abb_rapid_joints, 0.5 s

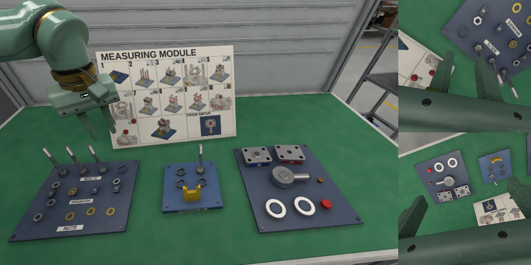R joints 161 26 -94 88 -92 146 -167, 330 -111 451, 0 0 -100, 0 100 0, 110. L joints 123 45 -104 102 -109 108 -125, 502 223 158, 0 0 -100, -57 82 -1, 30. Torso joints 265. Base. Camera 181 0 439, 75 0 -67, 0 -100 0
T_ROB_R: MoveAbsJ [161.4,25.7,-94.3,87.7,-92.3,146.0,-167.1], vmax, fine, tool0;
T_ROB_R: g_MoveTo 110.0;
T_ROB_L: MoveAbsJ [123.4,45.1,-103.9,101.7,-108.6,108.1,-125.2], vmax, fine, tool0;
T_ROB_L: g_MoveTo 29.9;
Set_torso [264.9];
Set_base [0.0,0.0,0.0];

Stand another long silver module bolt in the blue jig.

T_ROB_R: MoveAbsJ [161.4,25.7,-94.4,87.7,-92.4,146.0,-167.2], vmax, fine, tool0;
T_ROB_L: MoveAbsJ [121.1,52.3,-107.0,102.6,-111.4,104.9,-130.0], vmax, fine, tool0;
Set_base [0.2,0.0,0.0];
